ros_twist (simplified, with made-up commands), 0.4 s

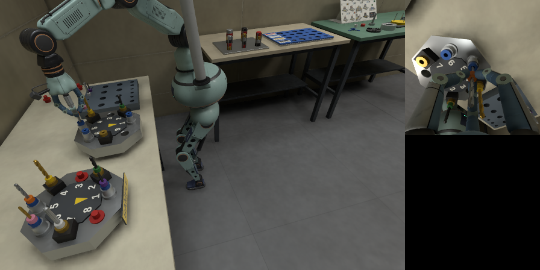R 404 480 1018, -1 1 -100, 50 -86 -1, 13, tips 0 -14 146, 11 7 145, -13 8 146. Base. Camera -39 1194 1437, -3 -77 -63, -100 8 -5

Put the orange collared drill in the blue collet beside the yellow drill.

twist: {linear: {x: 0.001, y: -0.002, z: -0.061}, angular: {x: -0.01, y: 0.01, z: 0.00}}
gripper: {position: 0.000}
thumb: {thumb_x: 0.000, thumb_y: 0.000, thumb_z: 0.000}
index: {index_x: 0.000, index_y: 0.000, index_z: 0.000}
middle: {middle_x: 0.000, middle_y: 0.000, middle_z: 0.000}
cmd_vel: {linear: {x: 0.000, y: 0.000}, angular: {z: 0.000}}
